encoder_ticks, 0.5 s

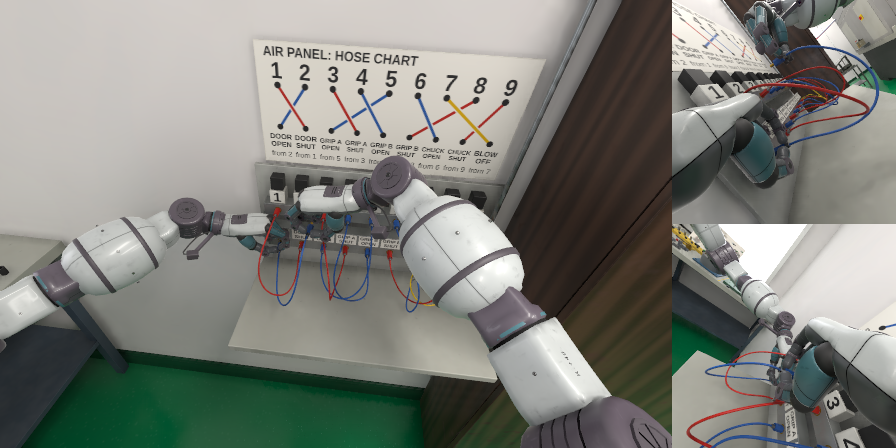R joints 86 16 -68 75 110 -61 -60, 730 197 242, 6 35 -94, -25 91 32, 0, tips 25 44 133, 27 71 136, 9 56 78. L joints 43 51 -28 84 119 -44 -74, 770 314 104, 41 -45 -79, -42 68 -60, 0, tips 26 -45 134, 31 -70 136, 8 -55 79. Torso joints 537. Base. Camera 276 -102 708, 70 35 -63, 48 -88 4
3032,2230,1276,2901,3298,1353,1364,0,25,44,133,27,71,136,9,56,78,2535,2625,1733,3006,3407,1543,1207,0,26,-45,134,31,-70,136,8,-55,79,537,0,0,2048

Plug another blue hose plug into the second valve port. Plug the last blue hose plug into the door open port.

3031,2229,1275,2899,3298,1353,1362,0,26,53,130,29,62,131,9,56,79,2515,2632,1747,3030,3390,1591,1194,0,26,-62,124,30,-55,127,8,-56,79,537,0,0,2048
